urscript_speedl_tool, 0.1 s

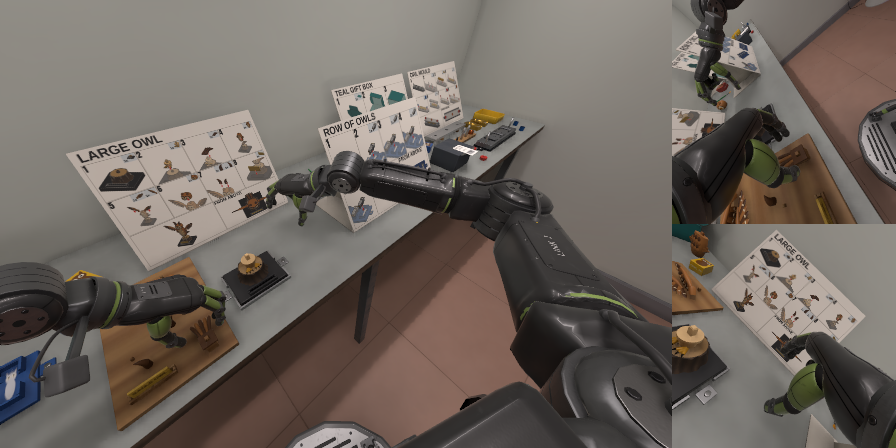R -127 401 480, -27 95 15, -84 -31 45, 78, tips 15 1 125, 24 93 126, 7 93 126, -10 41 65, -21 39 59. L -243 426 189, 1 100 -1, -74 1 -67, 48, tips 15 -15 125, 23 -78 125, 6 -78 125, -10 -40 66, -21 -39 60. Base. Camera 503, 0 68 74, 100 0 0

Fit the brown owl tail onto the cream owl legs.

speedl(in_tool([0.000, 0.000, 0.000, 0.00, 0.00, 0.00]), a=5) # right
rq_move(49) # right
set_thumb([0.000, 0.000, 0.000]) # right
set_index([0.000, 0.000, 0.000]) # right
set_middle([0.000, 0.000, 0.000]) # right
set_ring([0.000, 0.000, 0.000]) # right
set_little([0.000, 0.000, 0.000]) # right
speedl(in_tool([0.002, -0.001, 0.040, 0.00, 0.00, 0.00]), a=5) # left
rq_move(128) # left
set_thumb([0.000, 0.000, 0.000]) # left
set_index([0.000, 0.000, 0.000]) # left
set_middle([0.000, 0.000, 0.000]) # left
set_ring([0.000, 0.000, 0.000]) # left
set_little([0.000, 0.000, 0.000]) # left
set_base([0.000, 0.000, 0.00])
